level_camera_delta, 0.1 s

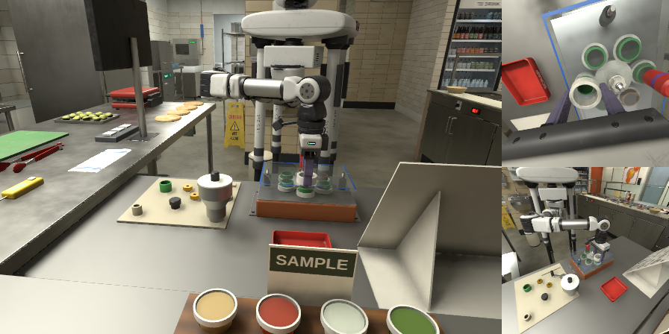R 150 310 747, 0 100 -1, 11 1 99, 53. Base. Camera 418, 0 36 93, 100 -1 0

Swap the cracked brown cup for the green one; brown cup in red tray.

R500478500501500500491
